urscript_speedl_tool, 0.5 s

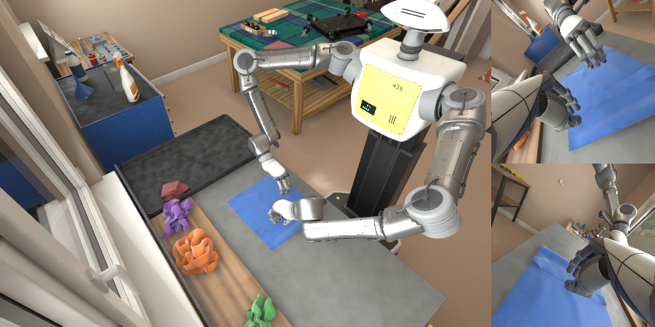R 100 981 784, 18 94 -30, 49 -35 -80, 13, tips 16 36 134, 25 66 135, 7 65 135, -11 63 131. L 77 973 621, -8 100 -2, 66 4 -75, 8, tips 17 -39 134, 25 -63 136, 7 -63 136, -11 -63 131. Base. Camera 1061, -5 72 70, 100 7 0

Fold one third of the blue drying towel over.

speedl(in_tool([-0.057, 0.054, 0.055, -0.11, 0.03, -0.09]), a=5) # right
rq_move(251) # right
set_thumb([0.002, 0.012, -0.001]) # right
set_index([0.000, -0.013, -0.001]) # right
set_middle([0.000, -0.013, 0.000]) # right
set_ring([0.000, -0.003, 0.000]) # right
speedl(in_tool([0.079, 0.024, 0.029, 0.36, 0.13, 0.07]), a=5) # left
rq_move(254) # left
set_thumb([0.001, -0.018, -0.005]) # left
set_index([-0.002, 0.012, -0.004]) # left
set_middle([-0.001, 0.008, -0.002]) # left
set_ring([0.000, 0.003, 0.000]) # left
set_base([0.000, 0.000, -0.002])
